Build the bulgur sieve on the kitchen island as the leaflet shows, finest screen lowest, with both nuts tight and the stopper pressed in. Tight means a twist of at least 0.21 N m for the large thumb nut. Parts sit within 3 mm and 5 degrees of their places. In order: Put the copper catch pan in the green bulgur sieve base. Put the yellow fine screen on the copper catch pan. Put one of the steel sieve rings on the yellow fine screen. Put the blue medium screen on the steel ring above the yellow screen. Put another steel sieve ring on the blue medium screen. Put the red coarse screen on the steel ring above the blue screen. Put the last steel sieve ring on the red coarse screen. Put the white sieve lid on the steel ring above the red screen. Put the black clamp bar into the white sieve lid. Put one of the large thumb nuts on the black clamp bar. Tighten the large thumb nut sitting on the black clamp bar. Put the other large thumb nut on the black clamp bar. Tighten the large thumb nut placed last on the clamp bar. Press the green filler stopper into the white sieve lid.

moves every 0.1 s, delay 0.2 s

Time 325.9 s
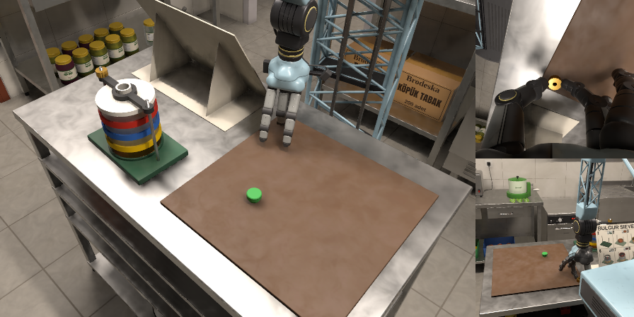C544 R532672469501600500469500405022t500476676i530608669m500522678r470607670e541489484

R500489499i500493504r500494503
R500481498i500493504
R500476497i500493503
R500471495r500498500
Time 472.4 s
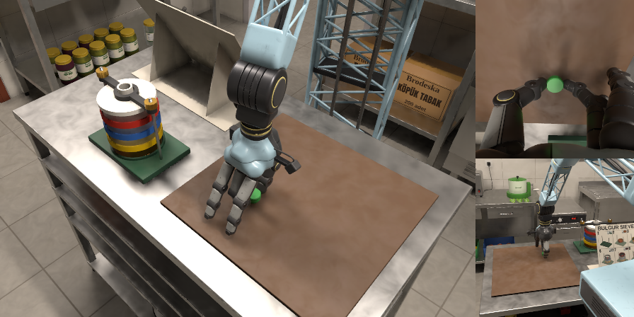C544 R509671399500600500431500428027t500474675i530601673m500525678r470603673e545514464

R497470501r500495503
R495467503
R487463508500502500500
R480461514500504500500
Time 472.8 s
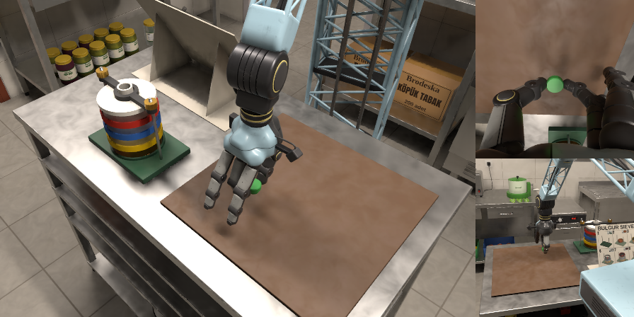C544 R508662399500600500431500427027t500474675i530597676m500525678r470601674e546507467

R474462517501506499500
R472463517501506499500
R471464517501505500500
R472463518500505500500
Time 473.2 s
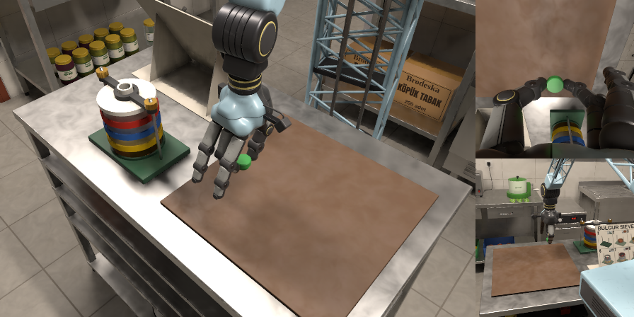C544 R502647404500600499428500431027t500474675i530597676m500525678r470599675e546497474

R472463519500505500500
R471463518500505500500
R470465518501505500500
R469467518501505499500
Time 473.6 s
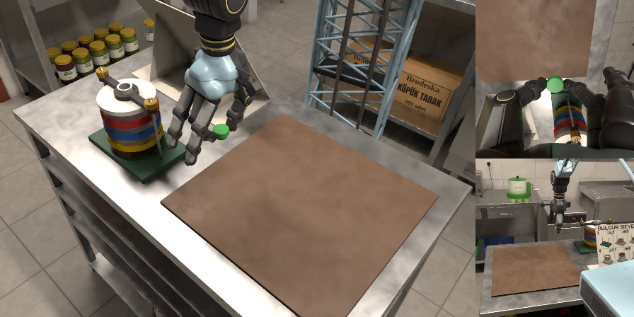C544 R490633411500600499423500436027t500474675i530597676m500525678r470599675e543489482

R468471519501505499500
R467475520500505500500
R465483522500505500500
R463490524500504500500
